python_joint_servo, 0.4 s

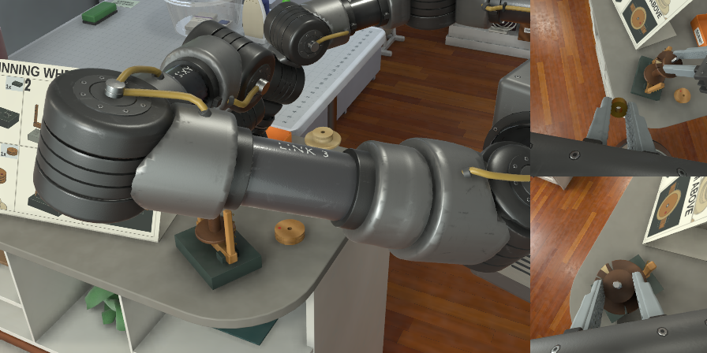R joints 90 -8 -97 65 -52 -8 -73, 615 169 173, 31 45 -84, 82 -57 0, 36. L joints 124 54 -117 136 -67 -15 161, 495 309 280, 52 -8 -85, -15 -99 0, 20. Torso joints 705. Camera -179 813 898, 59 -57 -58, -72 -70 -4
right.servo_j([1.564, -0.148, -1.695, 1.136, -0.910, -0.136, -1.273])
right.gripper.move(0.036)
left.servo_j([2.170, 0.938, -2.035, 2.374, -1.168, -0.259, 2.801])
left.gripper.move(0.020)
torso.move(0.705)

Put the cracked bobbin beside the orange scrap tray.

right.servo_j([1.573, -0.148, -1.689, 1.138, -0.918, -0.131, -1.269])
right.gripper.move(0.000)
left.servo_j([2.171, 0.938, -2.034, 2.375, -1.169, -0.259, 2.802])
left.gripper.move(0.000)
